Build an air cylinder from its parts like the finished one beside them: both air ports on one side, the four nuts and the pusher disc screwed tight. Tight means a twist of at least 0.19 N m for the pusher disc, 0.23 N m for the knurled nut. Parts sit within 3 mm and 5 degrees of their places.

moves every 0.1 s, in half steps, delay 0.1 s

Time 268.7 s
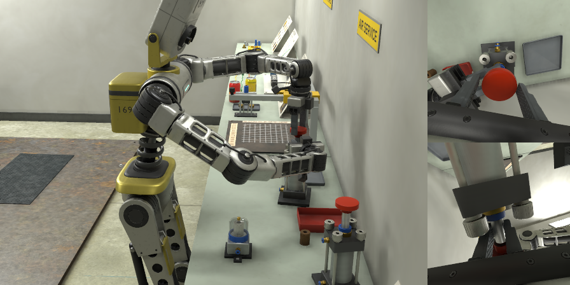C520 R569665699487507599401500487019e515650608 L569655696500600500531500595065e536607759

L500500500500390500500
L500500500500388500500
L500500500500388500500
L500500500500388500500
L500500500500388500500
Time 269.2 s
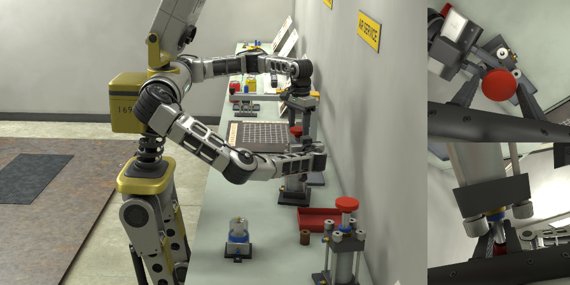C520 R569665699487507599401500487019e515650608 L569655696500600500433500574065e536607759

L500500500500390500500
L500500500500398500500
L500500500500434500500
L500500500500484500460
L500502500500544500460
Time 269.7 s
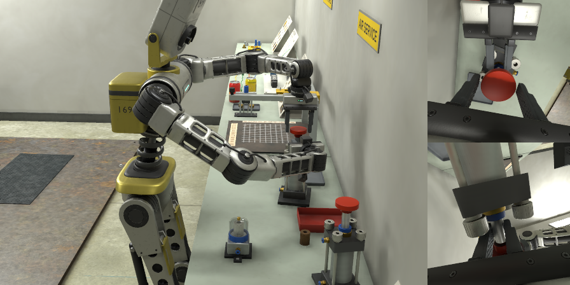C520 R569665699487507599401500487019e515650608 L569655696500600500400500503063e536607759

L500502500500588500490
L500502500500608500490
L500502500500612500490
L500504500500612500500
L500504500500612500500
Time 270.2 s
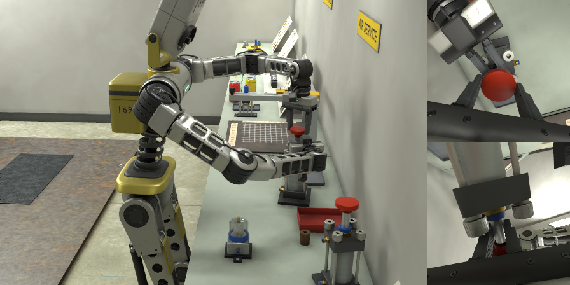C520 R569665699488507599401500488019e515650608 L569655696500600500437500577056e536608759

L502504499500612500500
L502504499500612500500e500498500
L502506499500610500500
L502506499500610500500
L502506499500612500500
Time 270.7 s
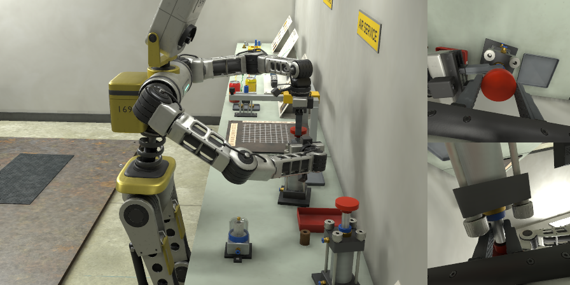C520 R569665699488507599401500488019e514650608 L569655696500600500535500594056e536608759

L502508499500612500500
L500508500500612500500
L499508498500612500500
L501508498500612500500
L501510498500612500500
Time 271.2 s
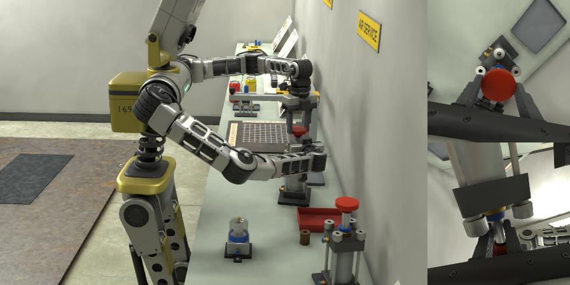C520 R569665699488507599401500488019e514650608 L569655696500600500599500517056e536609759

L499510498500612500500
L499510498500612500500
L499510498500612500500
L499510498501614502500
L498510499501614502500
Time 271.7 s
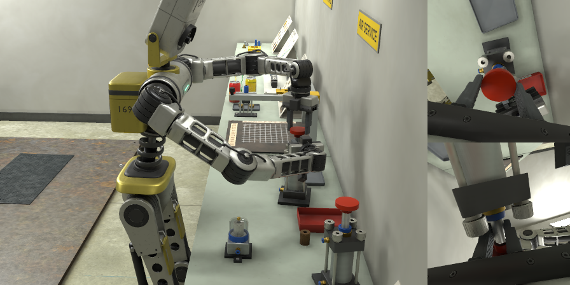C520 R569665699488507599401500488020e514650608 L569655696501600500565500424057e536609759

L498510501501612502500
L498510501501606502500
L500510500501594502500
L500510500501566502500
L498510501500536500500
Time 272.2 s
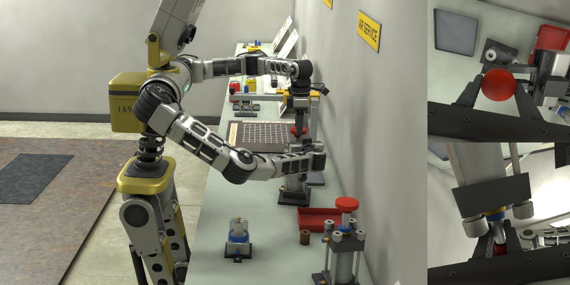C520 R569664699488507599401500488020e514650608 L570655696500600500478500402056e536609759

L498510501500516500500
hold
hold
L500510500501536502500e499496502
L500512500501568502500
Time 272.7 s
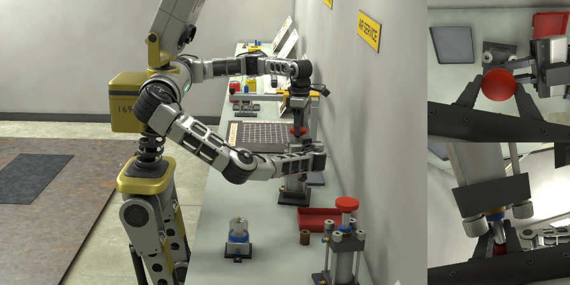C520 R569664699488507599401500488020e514650608 L569655696501600500465500406056e536609760

L498512501501560502500
L498512501501534502500
hold
L500512500502504499500
hold
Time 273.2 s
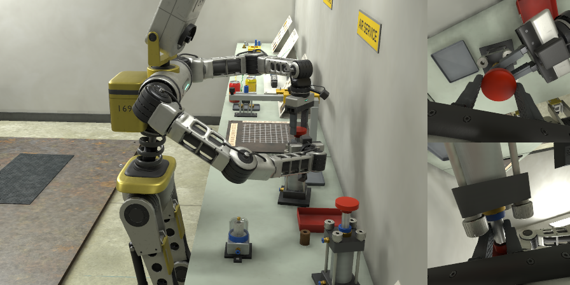C520 R569664699488507599401500488019e514649608 L569655696500600499435500424056e536609759

hold
L500506500
L500502500501502502510
L500498500501502502509
L501494502502496499500
L500488500501472498500
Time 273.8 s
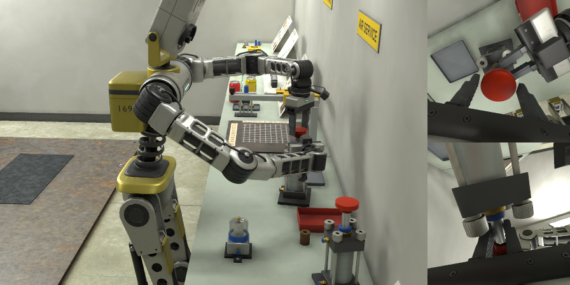C520 R569664699488507599401500488019e514649608 L569655696499600500434499425065e536608759

L500486500500446500500
L500486500500424500500
L500488500500414500500
L500492500500420500500
L500498500500432500477
